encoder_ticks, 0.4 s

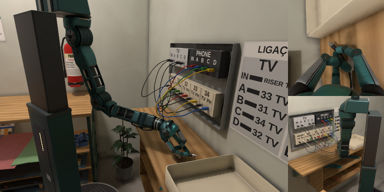R joints 77 13 71 52 11 129, 180 -586 47, 6 -78 -62, -4 62 -78, 15, tips 0 30 106, 7 4 150, -7 4 150. Torso joints 734. Base. Camera -421 -826 493, 75 60 -30, 63 -78 1
2926,2199,2860,2638,2174,3514,15,0,30,106,7,4,150,-7,4,150,734,0,0,2048

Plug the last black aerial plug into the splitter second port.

3015,2085,3109,2422,1984,3655,0,0,29,105,0,0,146,1,0,145,734,0,0,2048
